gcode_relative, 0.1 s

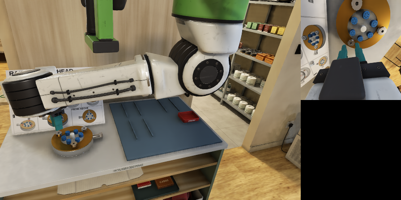R 778 319 944, 0 -1 -100, -96 -29 0, 27. Base. Camera -5 287 1463, 78 -41 -47, -43 -90 7

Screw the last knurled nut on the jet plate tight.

G91 G1 X-3.6 Y-6.1 Z13.6
